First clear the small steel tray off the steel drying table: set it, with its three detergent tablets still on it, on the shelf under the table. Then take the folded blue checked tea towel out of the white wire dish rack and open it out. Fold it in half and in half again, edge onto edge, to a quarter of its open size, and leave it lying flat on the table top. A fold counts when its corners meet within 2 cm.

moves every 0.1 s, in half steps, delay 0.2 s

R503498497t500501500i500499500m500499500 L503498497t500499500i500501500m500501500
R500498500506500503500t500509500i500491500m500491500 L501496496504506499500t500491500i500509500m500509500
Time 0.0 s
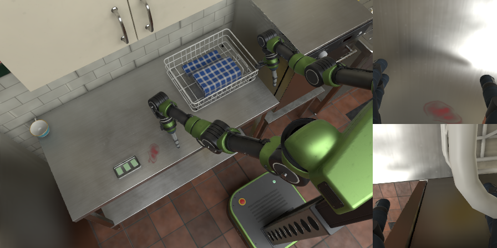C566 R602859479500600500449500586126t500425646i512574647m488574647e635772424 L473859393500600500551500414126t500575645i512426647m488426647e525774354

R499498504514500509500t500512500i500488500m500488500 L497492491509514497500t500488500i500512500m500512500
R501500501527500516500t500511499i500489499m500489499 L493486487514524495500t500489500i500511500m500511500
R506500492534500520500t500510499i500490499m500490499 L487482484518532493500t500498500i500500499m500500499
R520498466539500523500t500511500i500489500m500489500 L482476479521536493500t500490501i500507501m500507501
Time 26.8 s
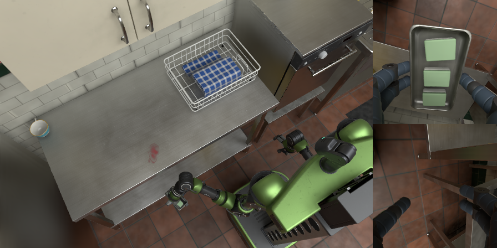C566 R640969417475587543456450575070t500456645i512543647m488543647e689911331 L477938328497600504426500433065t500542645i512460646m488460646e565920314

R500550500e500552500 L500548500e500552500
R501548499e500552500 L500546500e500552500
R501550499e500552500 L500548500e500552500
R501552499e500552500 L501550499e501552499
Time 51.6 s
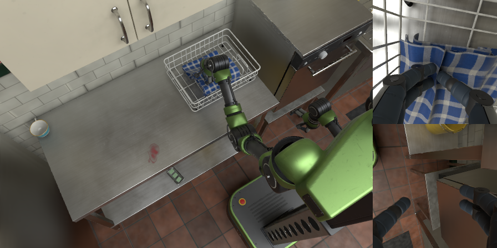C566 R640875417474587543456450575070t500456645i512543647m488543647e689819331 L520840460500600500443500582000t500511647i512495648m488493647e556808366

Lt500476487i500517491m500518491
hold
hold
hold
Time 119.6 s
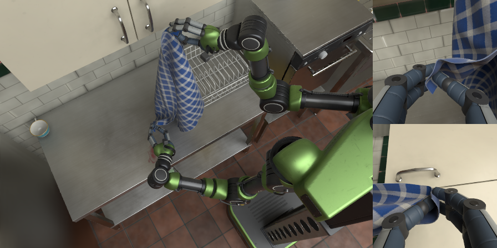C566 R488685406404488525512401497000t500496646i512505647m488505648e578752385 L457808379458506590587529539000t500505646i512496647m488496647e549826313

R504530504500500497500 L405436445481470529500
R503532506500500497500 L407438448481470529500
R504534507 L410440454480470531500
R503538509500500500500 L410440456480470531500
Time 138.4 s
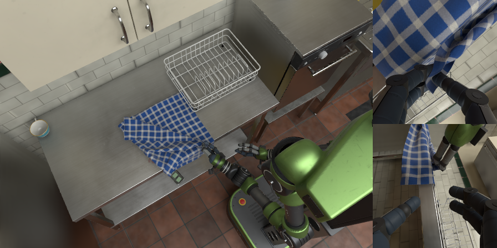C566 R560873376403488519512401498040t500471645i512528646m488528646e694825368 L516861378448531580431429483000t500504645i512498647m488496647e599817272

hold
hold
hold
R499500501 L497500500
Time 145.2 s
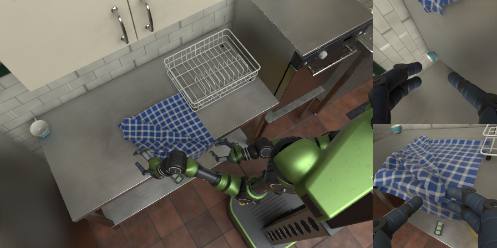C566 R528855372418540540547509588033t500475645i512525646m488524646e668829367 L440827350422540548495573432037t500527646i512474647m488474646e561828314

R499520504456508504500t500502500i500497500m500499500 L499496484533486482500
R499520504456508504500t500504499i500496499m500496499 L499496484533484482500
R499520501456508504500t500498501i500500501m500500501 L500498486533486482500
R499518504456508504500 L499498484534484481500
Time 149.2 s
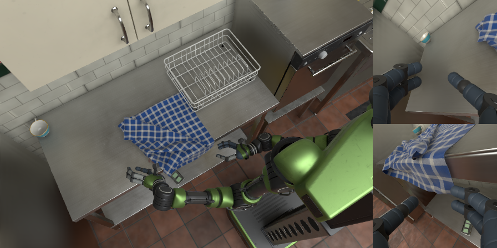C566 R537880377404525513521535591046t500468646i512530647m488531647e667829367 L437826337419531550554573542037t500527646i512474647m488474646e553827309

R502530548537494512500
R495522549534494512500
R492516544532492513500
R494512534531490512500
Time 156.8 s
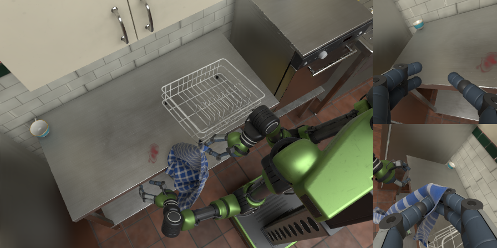C566 R513762340410543505477442578000t500494645i512502648m488503647e605803358 L453826318426539555567539563037t500527646i512474647m488474646e558827305

R472364502526492536500 L534504469527484482500
R469374505531494532500 L517508492524492479500
R460400502534494523500 L506508506516496485500
R453432498534492515500
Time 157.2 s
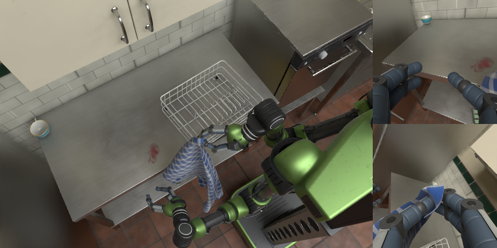C566 R508738340403524506486428568000t500494645i512502647m488503647e595793355 L460826311424539552562521575037t500527646i512474647m488474646e565828306

R466464497524494507500 L501500501
R484482498
hold
R504498499
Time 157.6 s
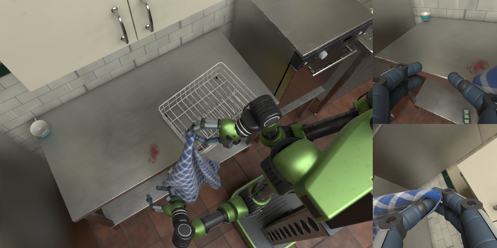C566 R501727340401515505490416554000t500494645i512502647m488503647e589783353 L460828312425540553562513577037t500527646i512474647m488474646e565828306

hold
hold
hold
hold
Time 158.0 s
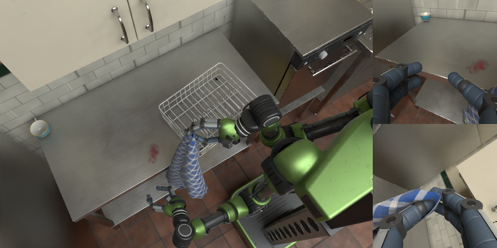C566 R501727340401514505491416553000t500494645i512502647m488503647e589783353 L460827312425540553562514577037t500527646i512474647m488474646e565828306

L503498500
hold
hold
hold
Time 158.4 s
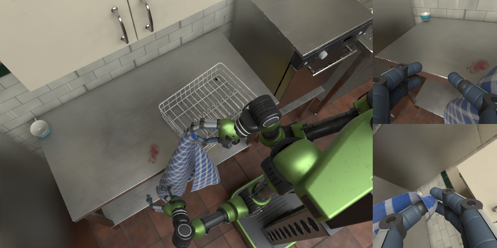C566 R500727340401514505491416554000t500494645i512502647m488503647e589783353 L460827312425540553562514577037t500527646i512474647m488474646e565828306

hold
hold
hold
hold
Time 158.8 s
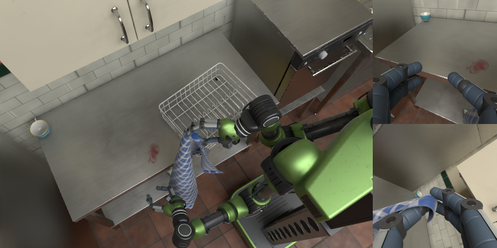C566 R500727340401514505491416554000t500494645i512502647m488503647e589783353 L460827312425540553562514577037t500527646i512474647m488474646e565828306

hold
hold
hold
hold
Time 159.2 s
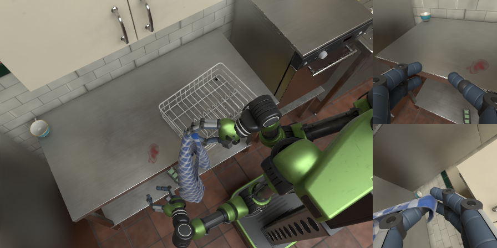C566 R500727340401514505491416554000t500494645i512502647m488503647e589783353 L460827312425540553562514577037t500527646i512474647m488474646e565828306

hold
hold
hold
hold
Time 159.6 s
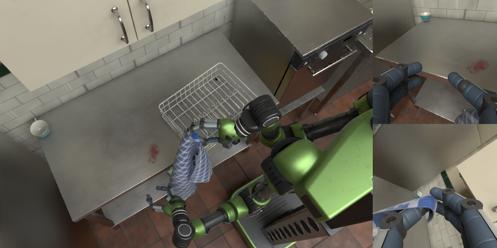C566 R500727340401514505491416554000t500494645i512502647m488503647e589783353 L460827312425540553562514577037t500527646i512474647m488474646e565828306

hold
hold
hold
hold
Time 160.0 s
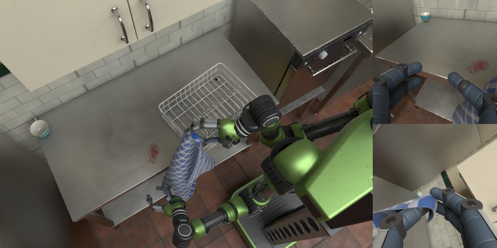C566 R500727340401514505491416554000t500494645i512502647m488503647e589783353 L460827312425540553562514577037t500527646i512474647m488474646e565828306

hold
hold
hold
hold
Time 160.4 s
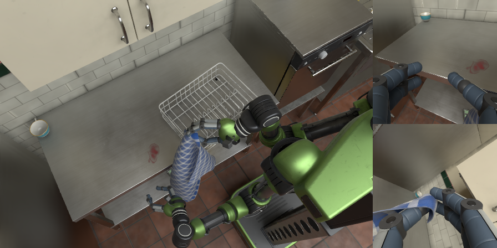C566 R500727340401514505491416554000t500494645i512502647m488503647e589783353 L460827312425540553562514577037t500527646i512474647m488474646e565828306

hold
hold
hold
hold
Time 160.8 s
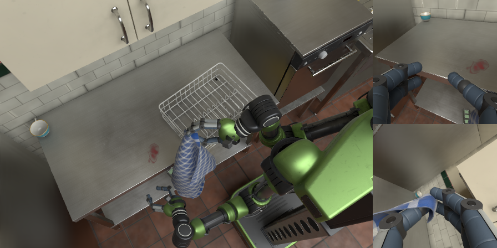C566 R500727340401514505491416554000t500494645i512502647m488503647e589783353 L460827312425540553562514577037t500527646i512474647m488474646e565828306

hold
hold
hold
hold
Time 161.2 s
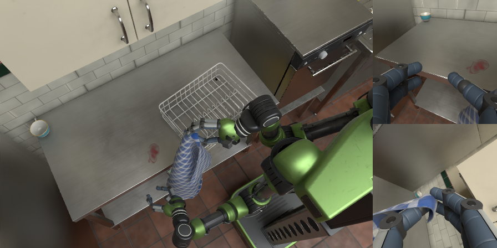C566 R500727340401514505491416554000t500494645i512502647m488503647e589783353 L460827312425540553562514577037t500527646i512474647m488474646e565828306

hold
hold
hold
hold
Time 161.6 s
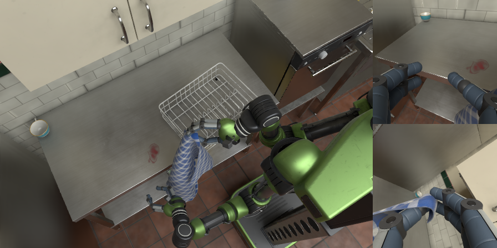C566 R500727340401514505491416554000t500494645i512502647m488503647e589783353 L460827312425540553562514577037t500527646i512474647m488474646e565828306

hold
hold
hold
hold
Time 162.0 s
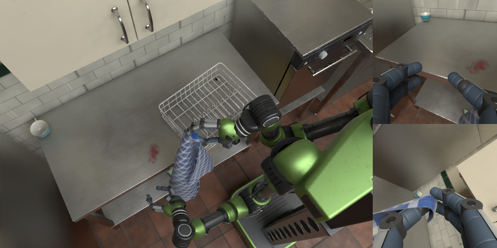C566 R500727340401514505491416554000t500494645i512502647m488503647e589783353 L460827312425540553562514577037t500527646i512474647m488474646e565828306

hold
hold
hold
hold
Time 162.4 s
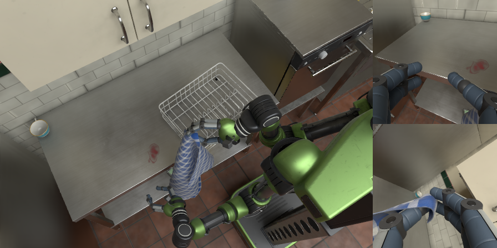C566 R500727340401514505491416554000t500494645i512502647m488503647e589783353 L460827312425540553562514577037t500527646i512474647m488474646e565828306

hold
hold
hold
hold
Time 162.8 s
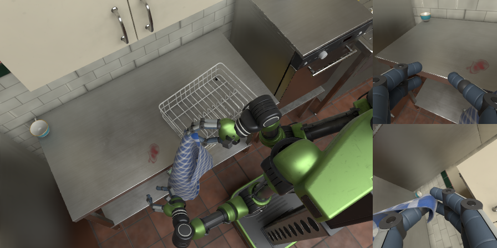C566 R500727340401514505491416554000t500494645i512502647m488503647e589783353 L460827312425540553562514577037t500527646i512474647m488474646e565828306

hold
hold
hold
hold
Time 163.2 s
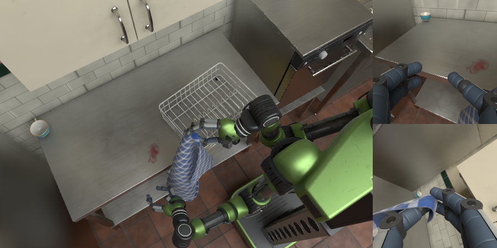C566 R500727340401514505491416554000t500494645i512502647m488503647e589783353 L460827312425540553562514577037t500527646i512474647m488474646e565828306

hold
hold
hold
hold
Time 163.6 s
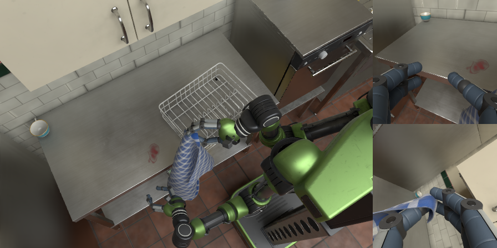C566 R500727340401514505491416554000t500494645i512502647m488503647e589783353 L460827312425540553562514577037t500527646i512474647m488474646e565828306

hold
hold
hold
hold
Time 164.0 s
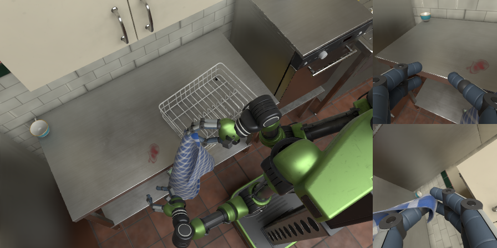C566 R500727340401514505491416554000t500494645i512502647m488503647e589783353 L460827312425540553562514577037t500527646i512474647m488474646e565828306

hold
hold
hold
hold
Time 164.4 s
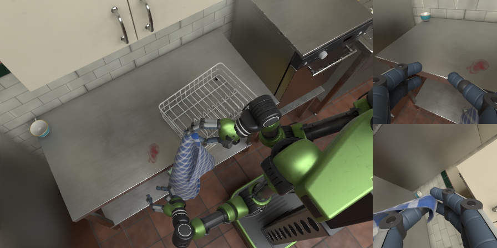C566 R500727340401514505491416554000t500494645i512502647m488503647e589783353 L460827312425540553562514577037t500527646i512474647m488474646e565828306

hold
hold
hold
hold
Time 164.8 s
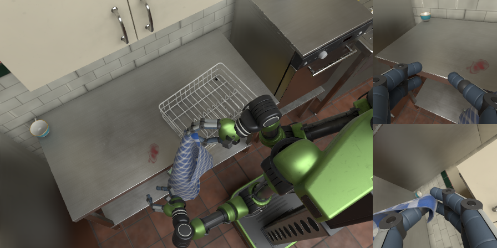C566 R500727340401514505491416554000t500494645i512502647m488503647e589783353 L460827312425540553562514577037t500527646i512474647m488474646e565828306

hold
hold
hold
hold
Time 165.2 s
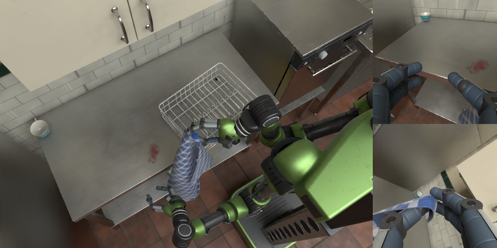C566 R500727340401514505491416554000t500494645i512502647m488503647e589783353 L460827312425540553562514577037t500527646i512474647m488474646e565828306

hold
hold
hold
hold
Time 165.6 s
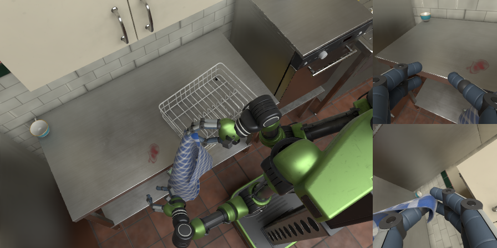C566 R500727340401514505491416554000t500494645i512502647m488503647e589783353 L460827312425540553562514577037t500527646i512474647m488474646e565828306

hold
hold
hold
hold
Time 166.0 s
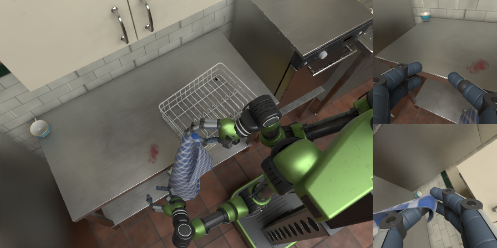C566 R500727340401514505491416554000t500494645i512502647m488503647e589783353 L460827312425540553562514577037t500527646i512474647m488474646e565828306

hold
hold
hold
hold
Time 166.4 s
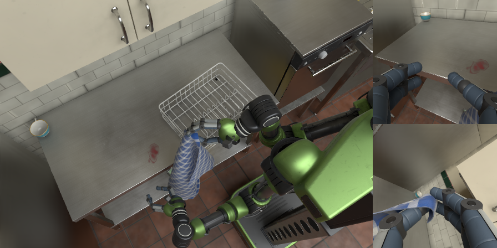C566 R500727340401514505491416554000t500494645i512502647m488503647e589783353 L460827312425540553562514577037t500527646i512474647m488474646e565828306

R524520496493498504500 Lt500497500i500502500m500501500
R547544494486494505500 Lt500494498i500504499m500504499
R569572491480490505500 Lt500498500i500502500m500501500
R584586491477486503500 Lt500501500i500499500
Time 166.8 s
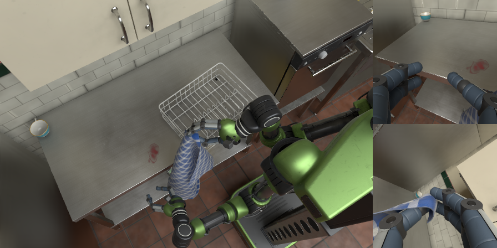C566 R502729340401513504491417555000t500494645i512502647m488503647e589783353 L460828312425540553562513577035t500526646i512475647m488474646e565828306

R589594497477486500500 Lt500503501
R590596507480486497500 L506496503501500499500i500499500
R587594521482490496500 L512492519499500493500
R586592536483492491500 L521488541495500486500
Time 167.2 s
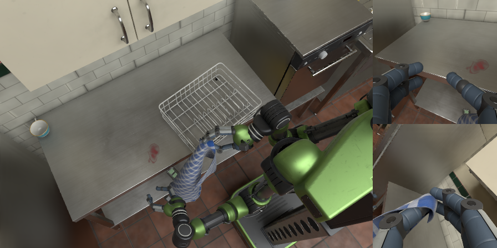C566 R515743338401512495488425565000t500494645i512502647m488503647e601800357 L460827312425540553562514577034t500526645i512475646m488475646e565828306

R581590549483494491500 L532482564492502483500
R580588559483496488500 L540480581492504480500
R580586565486496489500 L548478593492508480500
R580582565487496487500 L555480600492510480500
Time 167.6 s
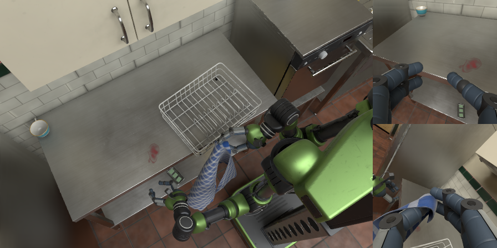C566 R529759345402516489481432571000t500494645i512502647m488503647e617814364 L464826319429547552564511576034t500526646i512475646m488475646e566828307

R577576562489496489500 L562484598492512480500
R574568559490496490500 L567490594493510479500
R573562560490496493500 L571498590492510477500
R573556560490496493500 L574502587490510479500
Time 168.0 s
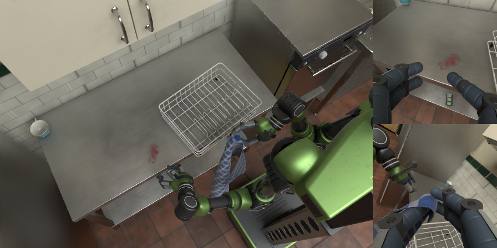C566 R542773356403521486475439576000t500494645i512502647m488503647e635823370 L473823336438558553569507573034t500526646i512475646m488475646e570829310

R573554563490498493500 L575504586488512479500
R571552562492498494500 L577506584488512479500
R563546556492496497500 L577506584486514480500
R553538546492496500500 L577508582486512483500
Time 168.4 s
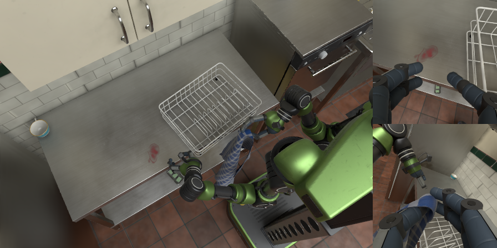C566 R554783366405524482471445578000t500494645i512502647m488502647e651827373 L485824351449569552573502568034t500526646i512475646m488475646e575829311

R535522527 L568506573485510484500
R518510513 L556504560485506487500
L535502536490502490500
L517500517
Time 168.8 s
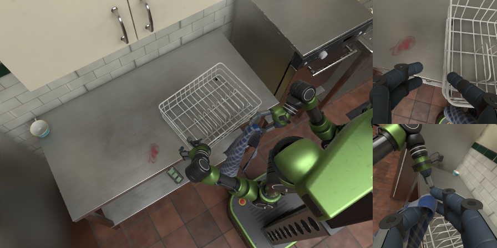C566 R562789373405524479469448580000t500494645i512502647m488502647e662828371 L498826365460578548577500564034t500526646i512475646m488475646e577829310

hold
hold
hold
hold
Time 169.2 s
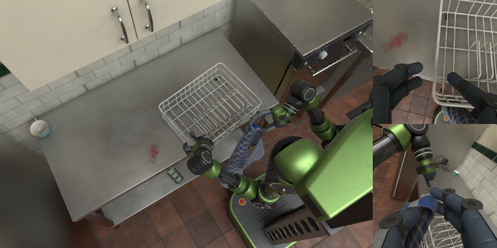C566 R562789374405524479469448580000t500494645i512502647m488502647e662829370 L500826368463581545577500563034t500526646i512475646m488475646e576829310

hold
hold
L501500499
hold
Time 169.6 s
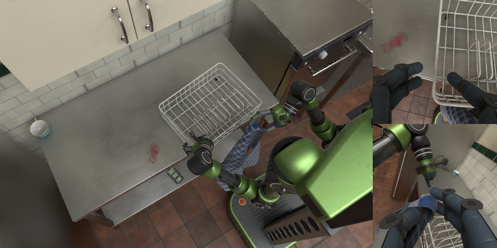C566 R562789374405524479469448580000t500494645i512502647m488502647e662829370 L500826368463581546577500563034t500526646i512475646m488475646e576829310

hold
hold
hold
hold
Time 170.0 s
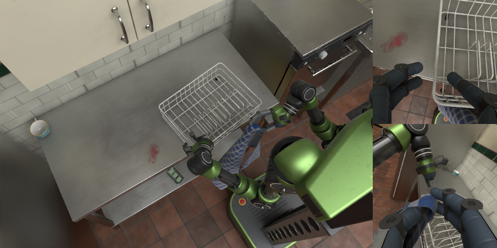C566 R562789374405524479469448580000t500494645i512502647m488502647e662829370 L500826368463581546577500563034t500526646i512475646m488475646e576829310

hold
hold
hold
hold
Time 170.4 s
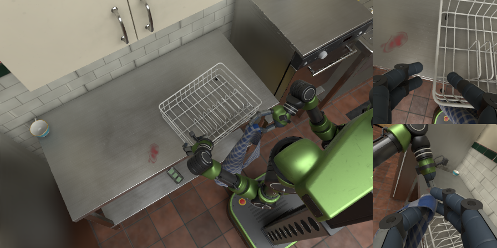C566 R562789374405524479469448580000t500494645i512502647m488502647e662829370 L500826368463581546577500563034t500526646i512475646m488475646e576829310

hold
hold
hold
hold
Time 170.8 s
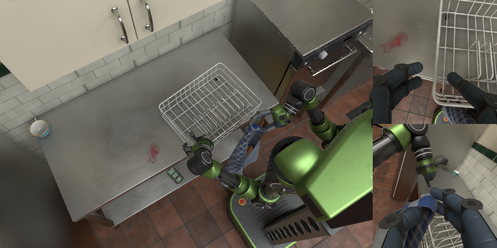C566 R562789374405524479469448580000t500494645i512502647m488502647e662829370 L500826368463581546577500563034t500526646i512475646m488475646e576829310

hold
L503522500496500499500
L504544504493500496500
L506560506490502493500
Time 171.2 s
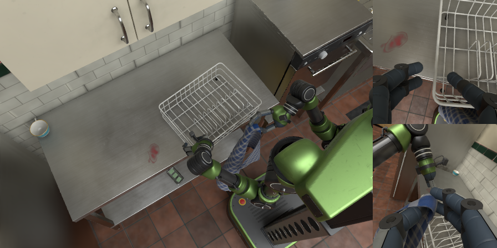C566 R562789374405524479469448580000t500494645i512502647m488502647e662829370 L500826368463581546577500563034t500526646i512475646m488475646e576829310

L506558506492502494500
L504540501
L504520499497500497500
hold
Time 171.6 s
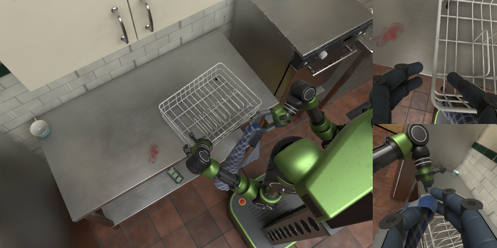C566 R562789374405524479469448580000t500494645i512502647m488502647e662829370 L501836369466584542578500563034t500526646i512475646m488475646e578829309

hold
hold
hold
Lt500495500i500505500m500504500
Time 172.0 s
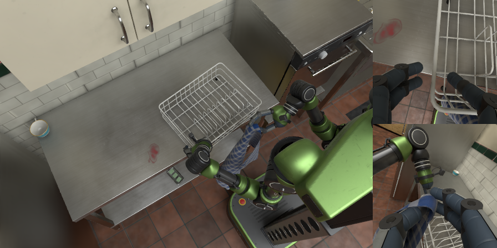C566 R562789374405524479469448580000t500494645i512502647m488502647e662829370 L501837369467585541578500563034t500526646i512475646m488475646e578829309

hold
Lt500495500m500504500
Lt500495500i500505500m500504500
Lt500495500m500504500
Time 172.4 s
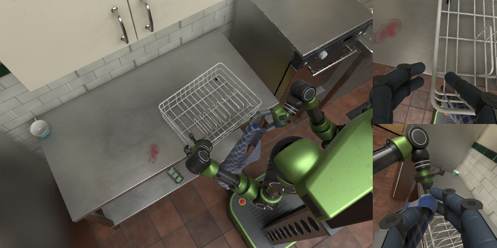C566 R562789374405524479469448580000t500494645i512502647m488502647e662829370 L501837369467585541578500563027t500522646i512479646m488478646e578829309

Lt500495500i500505500m500504500
Lt500495500i500505500m500504500
Lt500495500i500505500m500504500
Lt500495500i500505500m500504500
